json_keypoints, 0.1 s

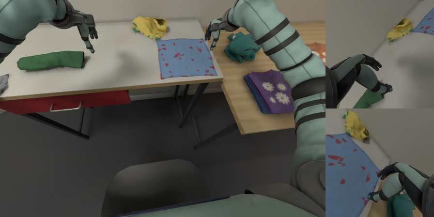R 640 -286 914, 2 0 -100, 100 0 2, 50, tips 12 8 105, 18 70 106, 3 71 105. L 597 163 973, 5 1 -100, -100 3 -5, 54, tips 13 -6 105, 18 -73 105, 4 -73 106. Base. Head -8 50. Camera 192 -11 1246, 43 -9 -90, -13 -99 3
{"right": {"points": [636.9, -285.7, 1034.4, 604.9, -286.1, 913.6, 674.7, -286.4, 915.3], "thumb": [12.3, 8.0, 104.6], "index": [17.7, 69.9, 105.6], "middle": [3.2, 70.8, 105.4]}, "left": {"points": [591.3, 162.4, 1092.8, 560.4, 164.0, 971.1, 634.5, 162.1, 974.8], "thumb": [12.5, -6.0, 104.8], "index": [17.6, -72.9, 105.4], "middle": [3.5, -72.6, 105.6]}, "base": [0.0, 0.0, 0.000], "head": [-0.139, 0.872]}

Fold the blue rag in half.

{"right": {"points": [636.5, -286.0, 1033.9, 604.2, -286.2, 913.1, 674.5, -286.5, 914.8], "thumb": [12.4, 7.7, 104.6], "index": [17.6, 69.8, 105.6], "middle": [3.2, 71.0, 105.4]}, "left": {"points": [605.2, 112.8, 1087.7, 572.9, 113.7, 966.3, 647.2, 111.4, 969.3], "thumb": [12.6, -5.8, 104.8], "index": [17.6, -72.7, 105.4], "middle": [3.6, -72.4, 105.6]}}
